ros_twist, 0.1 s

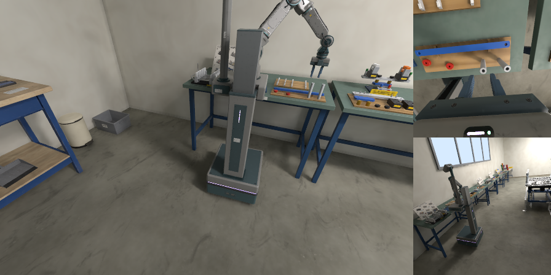R 245 -452 179, 0 1 -100, -9 -100 -1, 36. Base. Camera -1295 -133 569, 78 26 -57, 31 -95 0

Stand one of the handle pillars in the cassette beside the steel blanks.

twist: {linear: {x: -0.002, y: -0.002, z: -0.049}, angular: {x: 0.00, y: 0.00, z: 0.00}}
gripper: {position: 0.036}
cmd_vel: {linear: {x: 0.000, y: 0.000}, angular: {z: 0.00}}
